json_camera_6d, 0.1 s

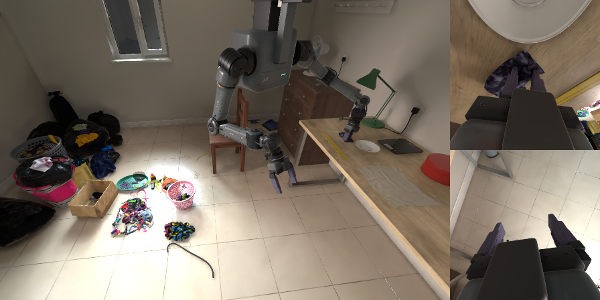R 275 158 863, 34 93 13, -80 36 -47, 94. L 908 -87 1435, 1 80 60, -85 32 -41, 30. Base. Camera 1607, 0 -80 -60
{"right": {"position": [0.275, 0.158, 0.863], "rotation": [0.486, -0.059, -0.872, -0.804, 0.361, -0.472], "gripper": 0.094}, "left": {"position": [0.908, -0.087, 1.435], "rotation": [0.520, 0.510, -0.685, -0.854, 0.318, -0.412], "gripper": 0.030}, "base": [0.000, 0.000, 0.000]}

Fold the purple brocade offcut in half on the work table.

{"right": {"position": [0.274, 0.158, 0.862], "rotation": [0.486, -0.059, -0.872, -0.804, 0.361, -0.473], "gripper": 0.094}, "left": {"position": [0.904, -0.084, 1.435], "rotation": [0.520, 0.508, -0.686, -0.854, 0.314, -0.415], "gripper": 0.037}, "base": [0.000, 0.000, 0.000]}
